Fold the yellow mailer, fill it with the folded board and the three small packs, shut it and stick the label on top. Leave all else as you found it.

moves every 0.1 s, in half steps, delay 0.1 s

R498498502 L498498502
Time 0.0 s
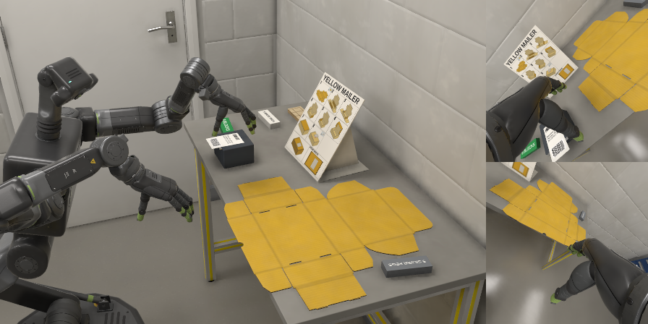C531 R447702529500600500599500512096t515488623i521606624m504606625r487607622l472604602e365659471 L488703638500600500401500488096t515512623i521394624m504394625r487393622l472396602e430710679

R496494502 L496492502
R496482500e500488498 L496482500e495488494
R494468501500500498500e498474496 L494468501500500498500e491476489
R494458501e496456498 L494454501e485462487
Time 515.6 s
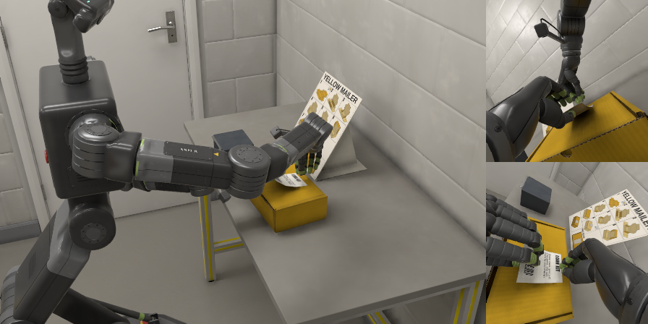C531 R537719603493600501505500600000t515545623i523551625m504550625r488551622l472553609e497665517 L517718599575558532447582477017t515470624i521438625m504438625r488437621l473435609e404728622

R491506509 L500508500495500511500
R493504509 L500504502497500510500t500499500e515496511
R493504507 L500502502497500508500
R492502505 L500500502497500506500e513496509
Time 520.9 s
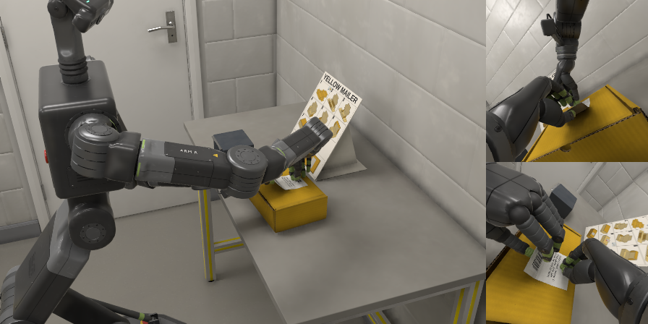C531 R534726605500600500473500596000t514545623i521550625m504550625r488551622l472553609e496670524 L517720599569566529439575473016t515469625i521438625m504438625r488437621l473435609e407727623

hold
hold
R498508496 Lt501501500
R498506496
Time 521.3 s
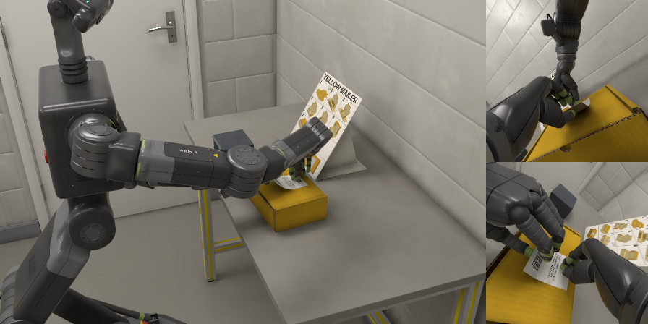C531 R534726605500600500473500596000t514545623i521550625m504550625r488551622l472553609e496670524 L517720599569566529439575473016t515468624i521438625m504438625r488437621l473435609e407727623

R496502496500498500500
R491496495500496500500
R489490493500494500500
R485488493
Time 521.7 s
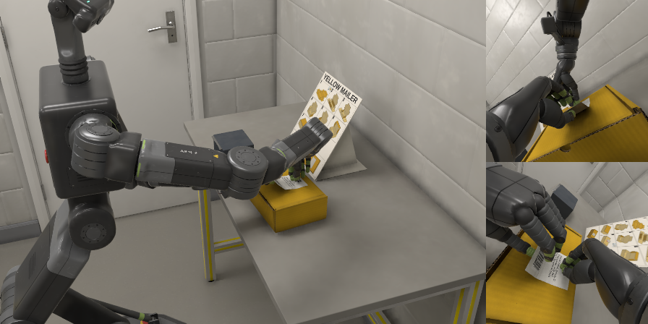C531 R533726605500600500472500596000t514545623i522551625m504550625r488551622l472553609e496670523 L517720599569566529439575473017t516469624i521438625m504438625r488437621l473435609e407727623

R482488496
R479494494
R477496492500498500500
R481500494
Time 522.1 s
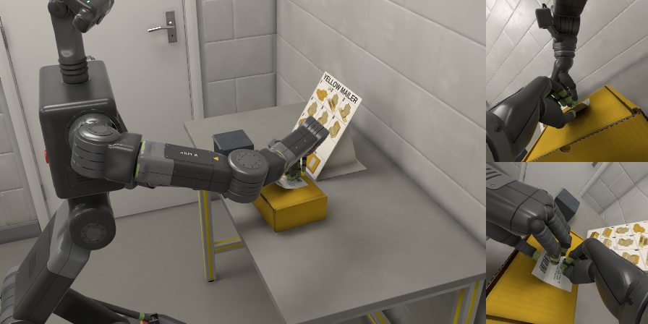C531 R530724603500600500470500595000t514545623i522551625m504550625r488551622l472553609e496670519 L517720599569566529439575473017t516469624i521438625m504438625r488437621l473435609e407727623

R485504495 Lt499499500
R492508499
R494508501
hold
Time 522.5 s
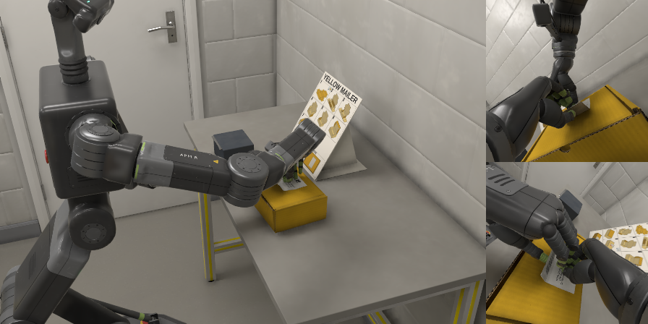C531 R528725602500600500470500595000t514545623i522551625m504550625r488551622l472553609e496670517 L517720599569566529439575473017t515469624i521438625m504438625r488437621l473435609e407727623

Lt500499500
hold
hold
R498500500 Lt500498500
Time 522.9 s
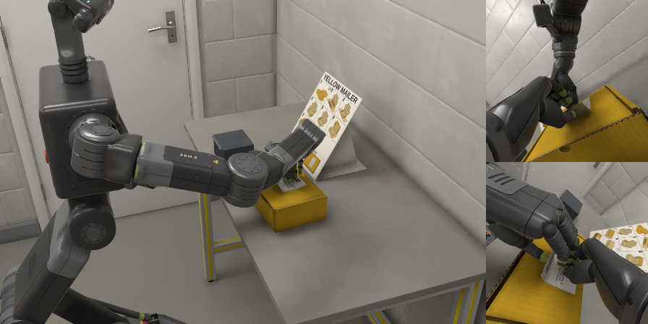C531 R527726603500600500470500595000t514545623i522551625m504550625r488551622l472553609e496671517 L517720599569566529439575473017t515470625i521438625m504438625r488437621l473435609e407727623

R498502500
R498506500
R498508500 Lt500497499
R498510498 Lt501497499
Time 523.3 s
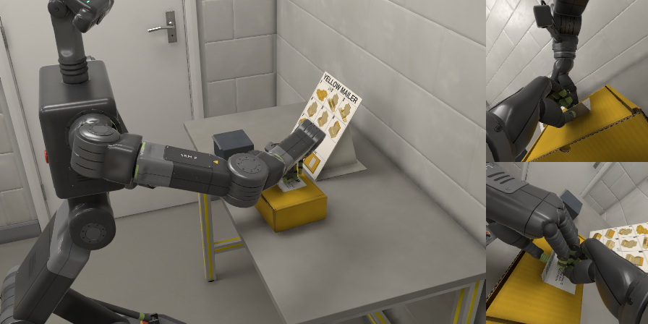C531 R527726603500600500470500595000t514545623i522550625m504550625r488551622l472553609e496671517 L517720599569566529439575473018t515471625i521438625m504438625r488437621l473435609e407727623

R498512498
Lt500501500
R498512498 Lt500501500
R498514498
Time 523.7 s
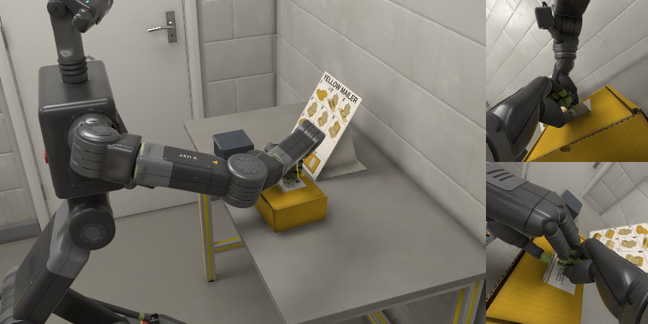C531 R527726603500600501470499595000t514545623i522550625m504550625r488551622l472553609e496671517 L517720599569566529439575473015t515468624i521438625m504438625r488437621l473435609e407727623

hold
hold
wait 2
L498500500
L494500499
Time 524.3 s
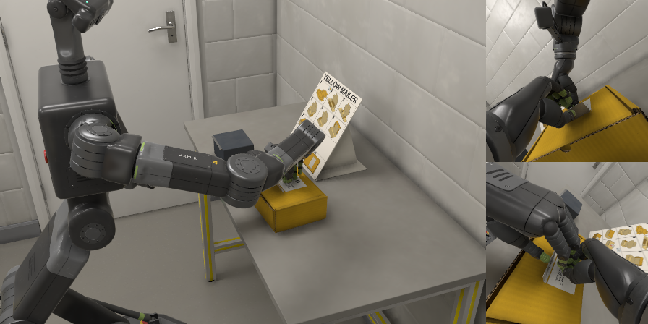C531 R527726603500600501470499595000t514545623i521550625m504550625r488551622l472553609e496671517 L517720599569566529439575473016t515469624i521438625m504438625r488437621l473435609e407727623

L492498497
L490498497
L490498497
L490498497
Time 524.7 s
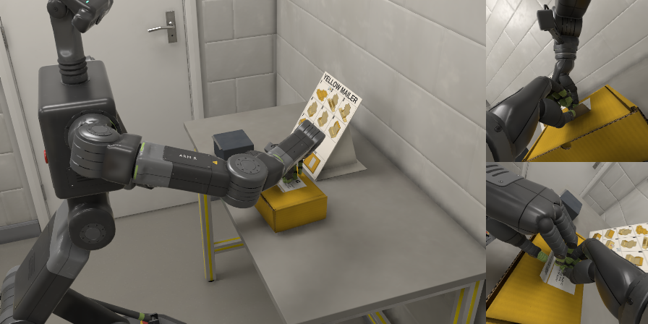C531 R527726603500600501470499595000t514545623i521550625m504550625r488551622l472553609e496671517 L516720598569566529439575473016t515469624i521438625m504438625r488437621l473435609e406727623

L492496499
L492496499
L492496497
L489498495
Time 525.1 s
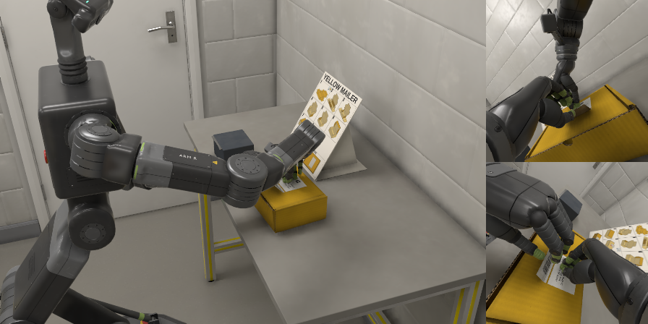C531 R527726603500600501470499595000t514545623i521550625m504550625r488551622l472553609e496671517 L514720597569566529439575473016t515469624i521438625m504438625r488437621l473435609e405728623

L489498495
L492498497
L492496499
L492496499
